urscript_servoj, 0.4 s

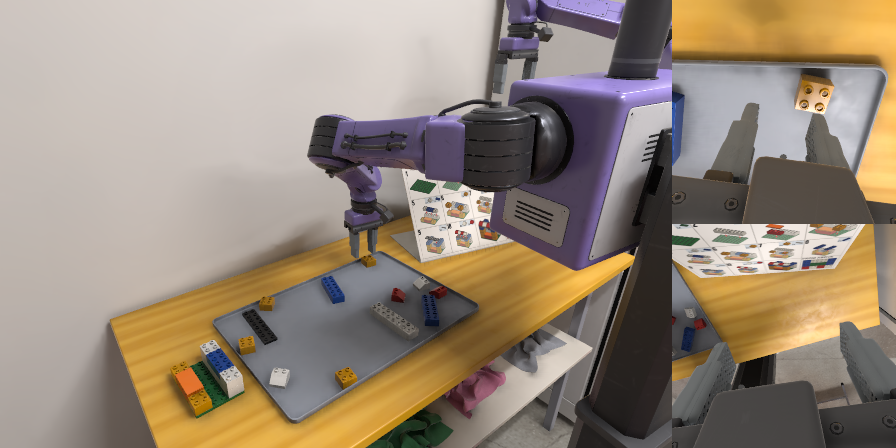R joints 127 54 75 94 65 131 172, 496 -278 474, 0 0 -100, 0 -100 0, 94. L joints 84 24 62 72 -65 -71 67, 556 147 64, -1 0 -100, 0 -100 0, 44. Torso joints 845. Base. Camera -330 700 640, 80 -42 -43, -47 -88 -2
servoj([2.2116, 0.9369, 1.3162, 1.6327, 1.1273, 2.2880, 3.0043]) # right
rq_move(0) # right
servoj([1.4711, 0.4266, 1.0854, 1.2595, -1.1427, -1.2361, 1.1680]) # left
rq_move(136) # left
set_torso([0.845])
set_base([0.000, 0.000, 0.0000])

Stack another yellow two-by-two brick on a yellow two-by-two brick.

servoj([2.2142, 0.9352, 1.3160, 1.6308, 1.1278, 2.2913, 3.0023]) # right
servoj([1.4099, 0.3034, 1.1055, 1.0903, -1.1233, -1.2328, 1.1247]) # left
set_torso([0.844])
